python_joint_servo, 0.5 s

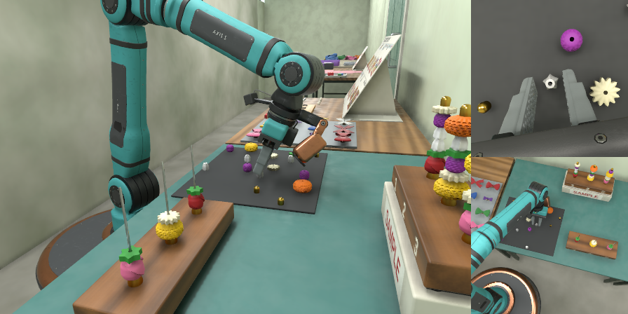R joints 27 5 110 -7 87 -16, 526 -268 33, -37 6 -93, 16 99 0, 29. Camera 582 -982 301, -15 93 -32, 99 15 -4
arm.servo_j([0.474, 0.085, 1.913, -0.115, 1.511, -0.288])
arm.gripper.move(0.029)

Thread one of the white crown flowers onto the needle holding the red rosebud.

arm.servo_j([0.472, 0.089, 1.923, -0.119, 1.496, -0.281])
arm.gripper.move(0.020)
